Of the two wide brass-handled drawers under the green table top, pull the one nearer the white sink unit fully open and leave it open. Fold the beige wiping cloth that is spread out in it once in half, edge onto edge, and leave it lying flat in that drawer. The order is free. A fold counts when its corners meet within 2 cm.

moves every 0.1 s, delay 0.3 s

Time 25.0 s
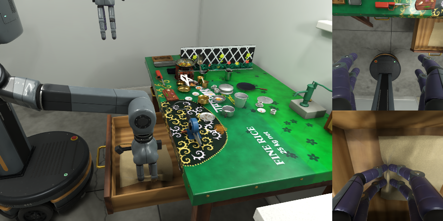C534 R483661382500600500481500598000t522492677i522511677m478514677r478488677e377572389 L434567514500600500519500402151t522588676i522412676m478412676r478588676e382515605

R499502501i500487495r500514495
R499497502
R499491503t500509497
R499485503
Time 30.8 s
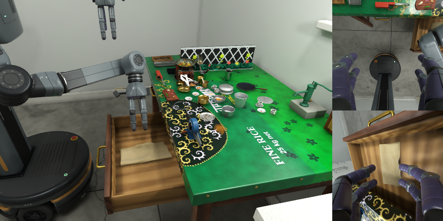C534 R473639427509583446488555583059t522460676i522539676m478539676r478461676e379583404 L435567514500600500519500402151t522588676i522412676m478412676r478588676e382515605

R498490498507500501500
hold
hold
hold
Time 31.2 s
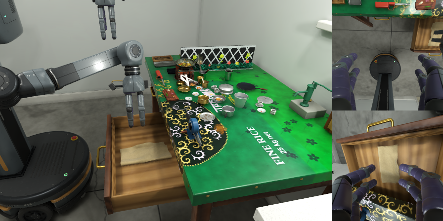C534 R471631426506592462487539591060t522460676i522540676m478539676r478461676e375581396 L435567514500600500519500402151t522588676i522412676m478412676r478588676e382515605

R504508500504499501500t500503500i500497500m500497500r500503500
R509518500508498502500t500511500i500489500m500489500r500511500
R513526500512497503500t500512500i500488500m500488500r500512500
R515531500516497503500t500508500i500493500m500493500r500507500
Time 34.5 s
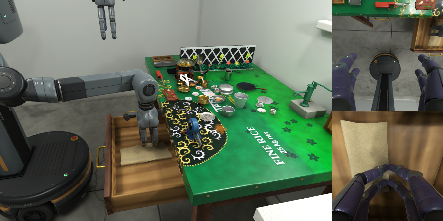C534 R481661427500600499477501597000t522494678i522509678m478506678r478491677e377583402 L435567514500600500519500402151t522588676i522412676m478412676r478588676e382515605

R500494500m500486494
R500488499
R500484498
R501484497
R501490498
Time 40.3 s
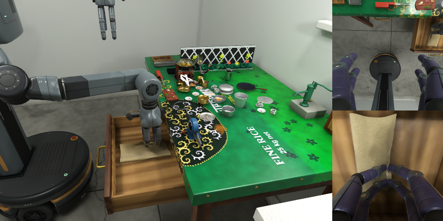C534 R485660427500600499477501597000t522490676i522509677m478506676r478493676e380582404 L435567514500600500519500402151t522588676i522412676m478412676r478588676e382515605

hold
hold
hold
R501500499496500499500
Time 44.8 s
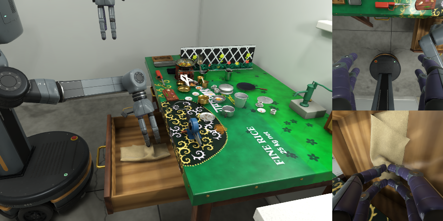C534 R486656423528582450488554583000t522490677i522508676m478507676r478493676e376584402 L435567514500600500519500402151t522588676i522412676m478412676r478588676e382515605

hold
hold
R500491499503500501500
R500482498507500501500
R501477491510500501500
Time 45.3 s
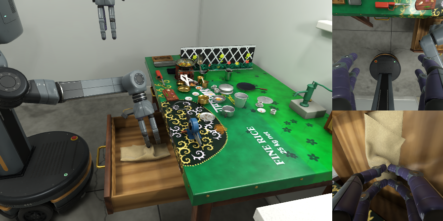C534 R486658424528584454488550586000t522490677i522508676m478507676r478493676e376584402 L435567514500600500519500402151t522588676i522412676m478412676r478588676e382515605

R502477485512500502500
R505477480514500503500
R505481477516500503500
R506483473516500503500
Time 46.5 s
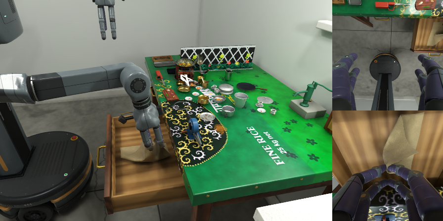C534 R491642401520598506486497599000t522490677i522509677m478507676r478493676e370573384 L434567514500600500519500402151t522588676i522412676m478412676r478588676e382515605

R504513479511500501500
R503512483508500501500
R502510485505500501500
R502507491
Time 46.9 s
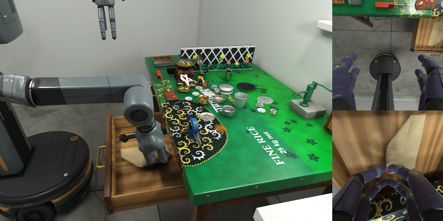C534 R493646389517595528486474596000t522490677i522509677m478507676r478493676e375571386 L435567514500600500519500402151t522588676i522412676m478412676r478588676e382515605

R501504494
R500502497
hold
hold
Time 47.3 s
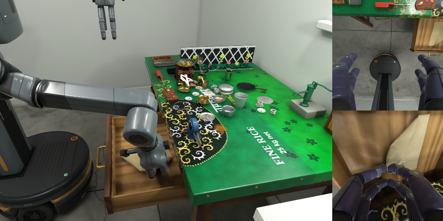C534 R494651383515592537486465593000t522490677i522509677m478507676r478493676e382569390 L435567514500600500519500402151t522588676i522412676m478412676r478588676e382515605

hold
hold
hold
hold
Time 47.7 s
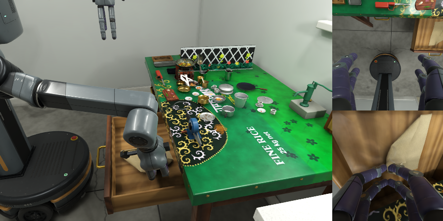C534 R494651383516592536486466593000t522490677i522509677m478507676r478493676e382569391 L435567514500600500519500402151t522588676i522412676m478412676r478588676e382515605

R500504498495501499500
R501509497490501498500
R501512497489500498500
R501511498489500498500
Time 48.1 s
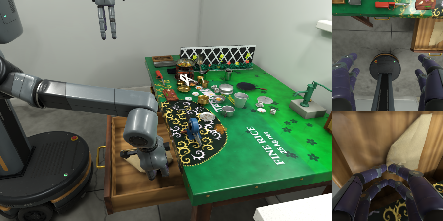C534 R494651382516592535487467593000t522490677i522509677m478507676r478493676e382569391 L435567514500600500519500402151t522588676i522412676m478412676r478588676e382515605

R500510499490500498500
R500507500493500499500r500510496
R500504500496500499500t500504497i500493496m500495497r500505497
Rt500496499i500503498m500505499r500495499
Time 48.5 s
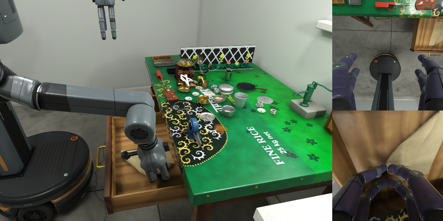C534 R495657381518596520486483598000t522490677i522509677m478507676r478493676e379571389 L435567514500600500519500402151t522588676i522412676m478412676r478588676e382515605

Rt500491500i500510500m500511500r500489500
Rt500491500i500512500m500511500r500489500
Ri500508501m500508501r500492501
Rt500498500
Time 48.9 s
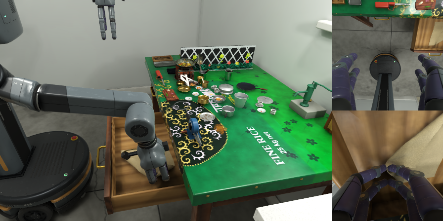C534 R495658380519597514486488598003t522488675i522510675m478509675r478490675e377572389 L435567514500600500519500402151t522588676i522412676m478412676r478588676e382515605

hold
R500499500t500496500i500504500m500505500r500495500
R499493500t500495500i500505500m500506500r500495500
R499485501
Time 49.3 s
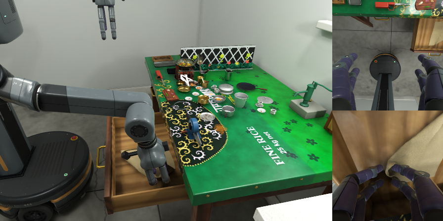C534 R495658380519597514486488598020t522480676i522519676m478519676r478481676e377572389 L435567514500600500519500402151t522588676i522412676m478412676r478588676e382515605

R499477501500500501500m500502500r500498500
R497471504499499502500
R491471513495499504500
R484477523490498507500
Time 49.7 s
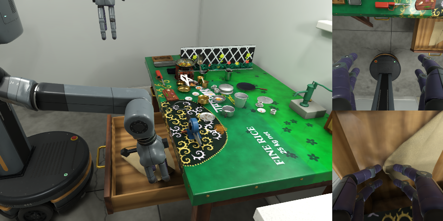C534 R494654381519597514486488598029t522475676i522524676m478524676r478476676e376572388 L435567514500600500519500402151t522588676i522412676m478412676r478588676e382515605

R480483526488497508500
R481487527489497508500
R483490523491498508500
R487492518492498507500
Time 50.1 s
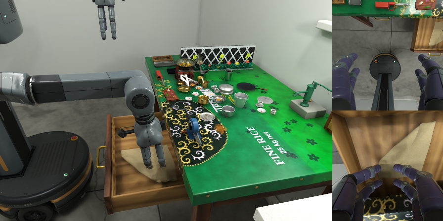C534 R489642387512599505484497599030t522475676i522524676m478524676r478476676e373569384 L434567514500600500519500402151t522588676i522412676m478412676r478588676e382515605

R493496510
R498499504499500502500
hold
R500500500
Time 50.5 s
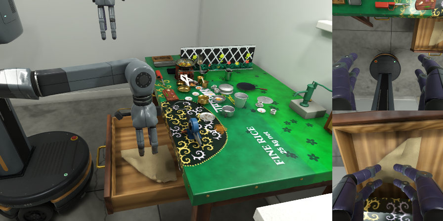C534 R483638396503600492481509598030t522475676i522524676m478524676r478476676e374569384 L435567514500600500519500402151t522588676i522412676m478412676r478588676e382515605

R499500500500500500500t500504500i500495500m500495500r500504500
R500502501500503497500t500505500r500505500
R501505503500507494500t500505500i500494500m500495500r500505500
R501507503500510492500t500502499i500497499m500497499r500503499
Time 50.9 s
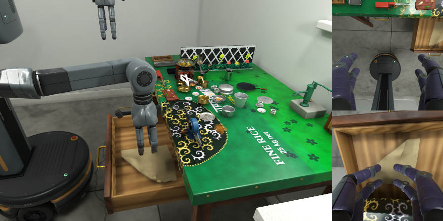C534 R482638396502600492481509598030t522475676i522524676m478524676r478476676e374569384 L435567514500600500519500402151t522588676i522412676m478412676r478588676e382515605

R502507503500511490500t500505498i500492497m500492497r500507497
R502508504500512490500t500501500i500497499m500498499r500502499
R501509505501513489500t500503500i500495499m500495499r500505499
R501509505501513489500t500504499i500494498m500494498r500506498
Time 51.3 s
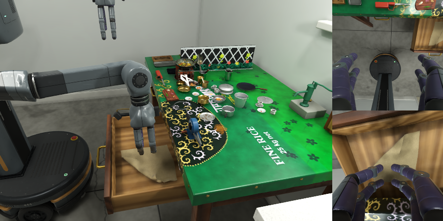C534 R483640397508599491491510599019t522481676i522518676m478519676r478481676e371571383 L435567514500600500519500402151t522588676i522412676m478412676r478588676e382515605

R502509505500512489500t500498500i500503501m500503501r500497501
R503509505500512489500t500498501m500505502r500496502
R501510505500512489500
R502509505500512489500i500503501
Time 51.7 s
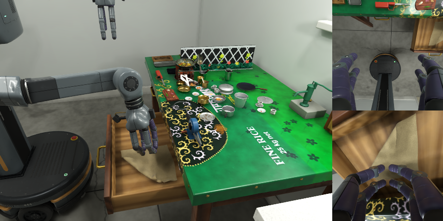C534 R485644399524596488514509599007t522485674i522511673m478512673r478488673e365574382 L435567514500600500519500402151t522588676i522412676m478412676r478588676e382515605

R502510504500513489500
R504512505500513490500
R506513505500511491500
R510516505500507493500
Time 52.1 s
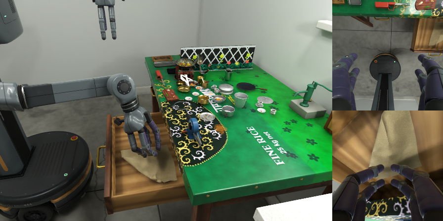C534 R486648400536592482533505594015t522483676i522517676m478517676r478483676e359578383 L435567514500600500519500402151t522588676i522412676m478412676r478588676e382515605

R512519505500504496500
R510518503
R507514502
R503508501500500499500
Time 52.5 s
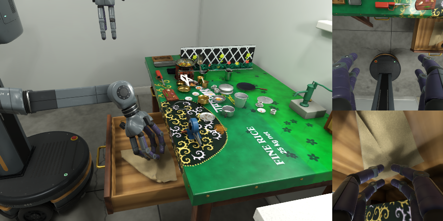C534 R490655402543587477547500588016t522483676i522518676m478517676r478483676e358584388 L434567514500600500519500402151t522588676i522412676m478412676r478588676e382515605

hold
hold
hold
R499503499500501501500t501497500i500504501m500503500r500497500
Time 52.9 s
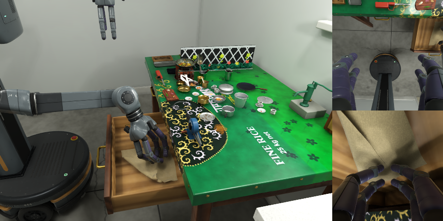C534 R492659403544587476548500588015t522483676i522517675m478517676r478483676e360586392 L434566514500600500519500402151t522588676i522412676m478412676r478588676e382515605

R498503498500503501500t501494500i500507501m500505500r500495500
R497503497501503501500t500492501i500508501m500505500r500495500
R497503496501502501500t500492501i500509501m500504500r500496500
R497503496500502502500t500491501i500511501m500504500r500496500
R497503497500502502500t500491501i500511501m500505500r500495500
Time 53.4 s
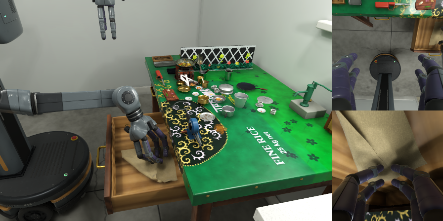C534 R492659403543587475550500587018t522481675i522518675m478520676r478480676e361586393 L434567514500600500519500402151t522588676i522412676m478412676r478588676e382515605

R498503497501502501500t500491501i500511501m500505500r500495500
R498503497501502501500t500491500i500512501m500506500r500494500
R497503497i500510501
R497503497500501502500t500492500i500510500m500505500r500495500
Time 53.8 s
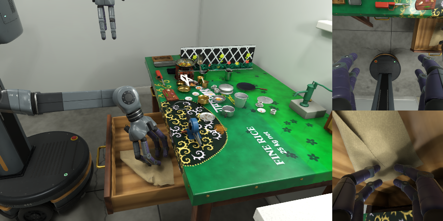C534 R491659401541588475552500585035t522472676i522526675m478525676r478475676e361586393 L434567514500600500519500402151t522588676i522412676m478412676r478588676e382515605

R497503497501502502500
R497503497t500498500i500509500m500505500r500495500
R497503497500501502500t500501500i500508501
R497503497500501502500t501498501i500508501m500505500r500495500
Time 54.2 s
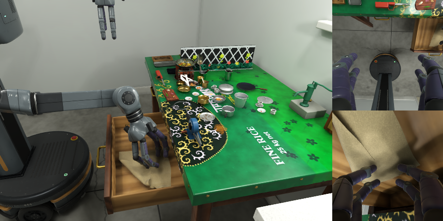C534 R491659400539589475554500584053t522463676i522535675m478531676r478469676e361586393 L434567514500600500519500402151t522588676i522412676m478412676r478588676e382515605

R497503497501501501500r500496500
R497503497501501501500t500496500i500507501m500505500r500495500
R497503497500501502500r500496500
R497503497t500493500i500505500m500505500r500495500
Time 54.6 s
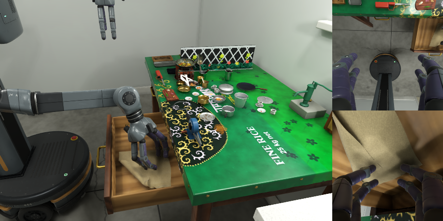C534 R490659399537590475556500583061t522462676i522542675m478536676r478464676e361586393 L434567514500600500519500402151t522588676i522412676m478412676r478588676e382515605

R497503497501500502500m500504500r500496500
R497503497t500498500i500502501
Ri500500501
Ri500498500
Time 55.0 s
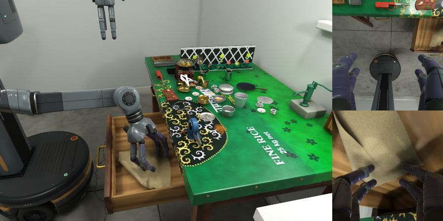C534 R489659398536590476557500582071t522457676i522548676m478541676r478459676e361586392 L434567514500600500519500402151t522588676i522412676m478412676r478588676e382515605

R498503499i500496500
Ri500495500
R498503499499501501500t500503500i500497500m500496500r500504500
R498503499498501502500t500506499i500491499m500491499r500509499
R499503499498500502500t500507499i500489499m500489498r500511498
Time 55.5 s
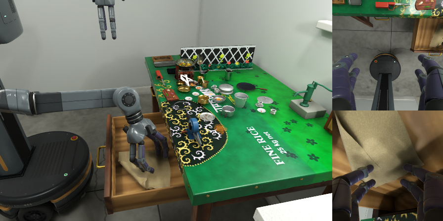C534 R489659397535591477557499582075t522456676i522550676m478544676r478456676e361585392 L434567514500600500519500402151t522588676i522412676m478412676r478588676e382515605

R498504500t500503499i500492499m500496499r500504499
Rt500496501i500498501m500505501r500495501
R497503501t500489501i500505501m500514501r500486501
R497503501499500502500t500495501i500501501m500508501r500492501
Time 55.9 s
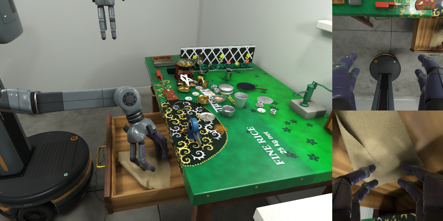C534 R489659397534591476558500582063t522462675i522544675m478535674r478465674e362585392 L434567514500600500519500402151t522588676i522412676m478412676r478588676e382515605

R497503501t500491500i500509501m500511500r500489500
R497504502t500497500i500507501m500505500r500495500
R497504502t500492500i500513501m500508500r500492500
R497504502t500497500m500503500r500497500
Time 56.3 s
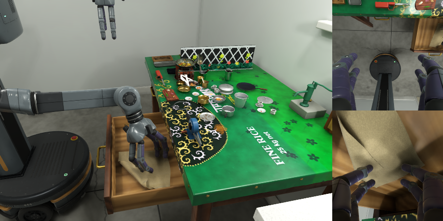C534 R488659398533591475558501581071t522454676i522545675m478545676r478455676e362586392 L434567514500600500519500402151t522588676i522412676m478412676r478588676e382515605

R497504502500500502500t500494500i500517500m500507500r500493500
R497504502t500497500m500504500r500496500
Rt500494500i500517500m500506500r500493500
R498504502t500496500i500513500r500496500
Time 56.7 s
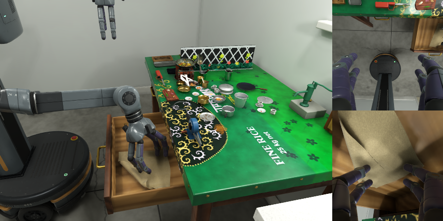C534 R487659398533591476558501581084t522447676i522551676m478552676r478448676e361586392 L434566514500600500519500402151t522588676i522412676m478412676r478588676e382515605

R497504502t500494500i500514499m500506500r500494500
R497504502
Ri500507500
R499503501i500503500r500499500
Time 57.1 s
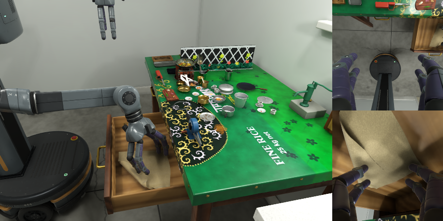C534 R487659398532592476558501581103t522442676i522564676m478558676r478442676e361586392 L434567514500600500519500402151t522588676i522412676m478412676r478588676e382515605

Ri500501501
Ri500499501
R499502501t500503500i500497501m500498500r500502500
R499498500499500502500i500495500
R499494500t500506500i500490500m500494500r500506500
R499492500500501502500t500509500i500487500m500488500r500512500
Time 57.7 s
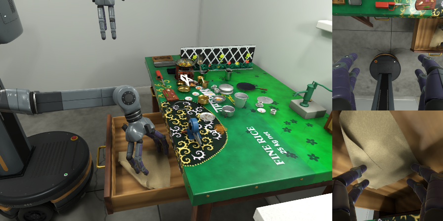C534 R487660399532592476558501581113t522438676i522570675m478562676r478438676e361586392 L434566514500600500519500402151t522588676i522412676m478412676r478588676e382515605

R498493501502502502500i500487500m500488500r500512500
R498496501503502503500t500505500i500487500m500488500r500512500
R499498500502502503500t500504500i500488500m500488500r500512500
R499499500502502503500t500505500i500488500m500488500r500512500
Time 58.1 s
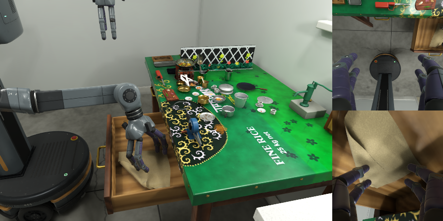C534 R486657399529593476559502581092t522446676i522558676m478553676r478447676e362585392 L435567514500600500519500402151t522588676i522412676m478412676r478588676e382515605

R498499500503502503500t500511500i500488500m500488500r500512500
R498499500503502503500t500512500i500488500m500488500r500512500
R498500500503502503500t500512500i500488500m500488500r500512500
R499500500502502503500t500512500i500488500m500488500r500512500
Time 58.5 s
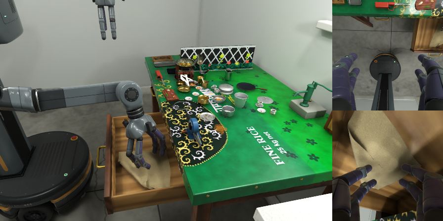C534 R485657399525595479562501579071t522453676i522543676m478539676r478461676e363585393 L435567514500600500519500402151t522588676i522412676m478412676r478588676e382515605

R499499500502502503500t500512500i500488500m500489500r500511500
R499499501503502502500t500512500i500488500m500495500r500505500
R498499501503502502500t500510500i500495500m500496500r500504500
R498499500503502503500t500505500i500496500
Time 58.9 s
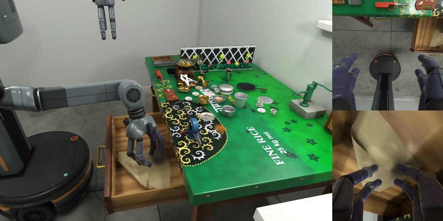C534 R484657399521596482564501577044t522467676i522530676m478526676r478474676e365585394 L435567514500600500519500402151t522588676i522412676m478412676r478588676e382515605

R498499500503502503500t500504499i500493498m500492498r500508498
R499500501502502503500t500513495i500479492m500479492r500521492
R499500500502502503500t500501500i500500501m500501500r500499500
R498499500503502503500i500506503
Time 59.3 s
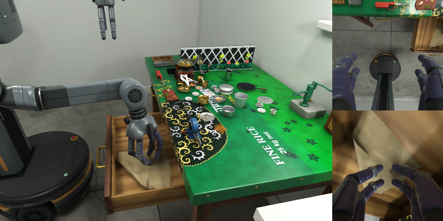C534 R484656400516598486566500575021t522480676i522520676m478519676r478481676e366585394 L434567514500600500519500402151t522588676i522412676m478412676r478588676e382515605

R498499500503502503500
R499499500502502503500
R499499500502502503500
R498499501503502502500i500501500
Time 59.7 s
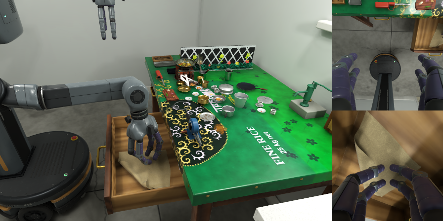C534 R483656400512599489568500573011t522484675i522514675m478514674r478486674e368584395 L435567514500600500519500402151t522588676i522412676m478412676r478588676e382515605

R498500500503502502500
R498500500503502503500
R498499500502502503500
R499499500502502503500
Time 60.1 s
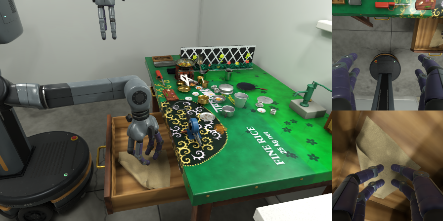C534 R482656400508599493571499571017t522482676i522518676m478518675r478482675e369584396 L435567514500600500519500402151t522588676i522412676m478412676r478588676e382515605

R499500501503502503500
R498500501503503503500
R498500500502502502500
R499503500501501501500
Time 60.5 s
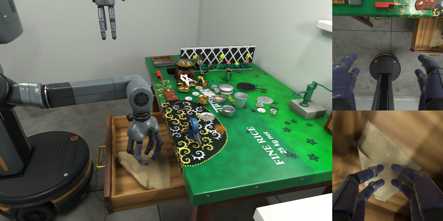C534 R481656400503600497573500568018t522482676i522518676m478518675r478482675e371584397 L435567514500600500519500402151t522588676i522412676m478412676r478588676e382515605

R500507500
R500509500
R500508500
R500509500
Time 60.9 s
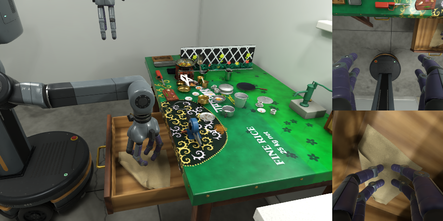C534 R480657401500600500575500566018t522482676i522518676m478518675r478482675e372584398 L435567514500600500519500402151t522588676i522412676m478412676r478588676e382515605

R500510501
R500506505500499500500
R499502510500498500500
R499502515500496500500
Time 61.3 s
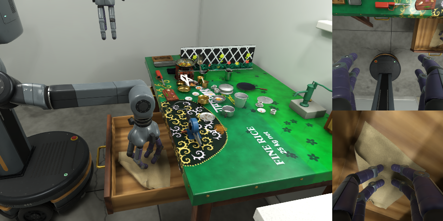C534 R481661401500600500575500566018t522482676i522518676m478518675r478482675e373584399 L435567514500600500519500402151t522588676i522412676m478412676r478588676e382515605

R499502519500495500500r500500501
R500502520500495500500
R500502518501496501500
R499503515501497501500i500501500
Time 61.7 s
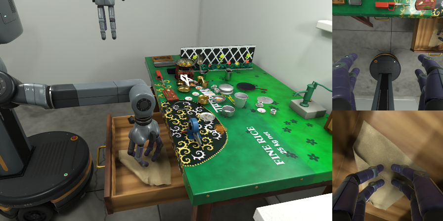C534 R481662404500600500573500569017t522482676i522518676m478518675r478482675e373585400 L434567514500600500519500402151t522588676i522412676m478412676r478588676e382515605

R499503511500498500500r500499501
hold
hold
hold
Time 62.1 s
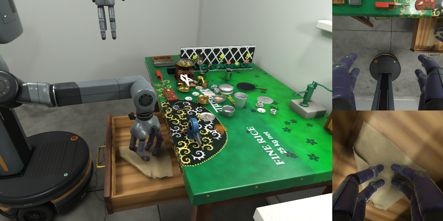C534 R481662412500600499568500573017t522482676i522518676m478518675r478482676e374585402 L434567514500600500519500402151t522588676i522412676m478412676r478588676e382515605

R498503500t500497500i500503500m500503500r500496501
R497503499t500495500i500505500m500505500r500493500
R497502499r500492501
R497502498t500495500i500505500m500504500r500490501
R497502497t500495501i500506501m500504501r500489502
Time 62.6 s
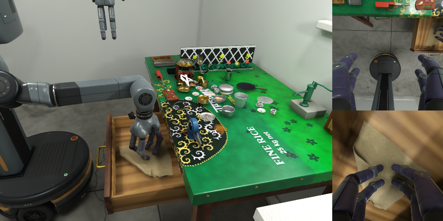C534 R481662413501600499568500574019t522481676i522519676m478519676r478482676e373586403 L434567514500600500519500402151t522588676i522412676m478412676r478588676e382515605

R497502497t500495500i500508500m500505500r500488501
R497502497t500495500i500508501m500505500r500488501
R497502497t500495500i500508501m500505500r500489501
R497502497t500496500i500507500m500505500r500489501
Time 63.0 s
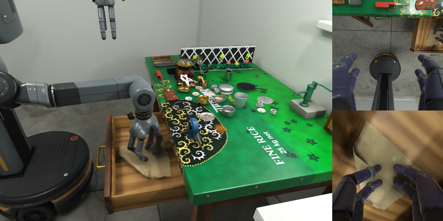C534 R480662412500600499568500574030t522475676i522524675m478524676r478476675e373586402 L434567514500600500519500402151t522588676i522412676m478412676r478588676e382515605

R497502497t500495500i500509500m500506500r500489501
R497502498t500497500m500504500r500490501
R497502498t500496500i500507500m500505500r500490501
R497502497
